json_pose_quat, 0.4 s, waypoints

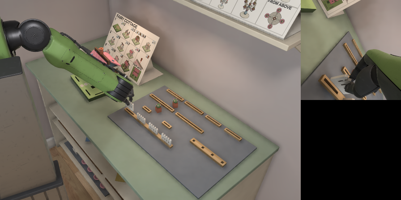R 218 -522 901, -45 -16 -88, 30 -96 2, 0, tips 15 41 124, 16 57 125, 7 45 63, -10 42 56. Base. Camera -852 -162 1859, 70 -31 -64, -40 -92 1
{"arm": {"position": [0.218, -0.522, 0.901], "rotation": [0.046, 0.959, 0.143, -0.242], "gripper": 0.000, "thumb": [0.015, 0.041, 0.124], "index": [0.016, 0.057, 0.125], "middle": [0.007, 0.045, 0.063], "ring": [-0.010, 0.042, 0.056]}, "base": [0.000, 0.000, 0.000]}

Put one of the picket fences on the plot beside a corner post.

{"arm": {"position": [0.218, -0.522, 0.915], "rotation": [0.056, 0.957, 0.143, -0.248], "thumb": [0.017, 0.053, 0.119], "index": [0.018, 0.044, 0.121], "middle": [0.007, 0.045, 0.062]}}
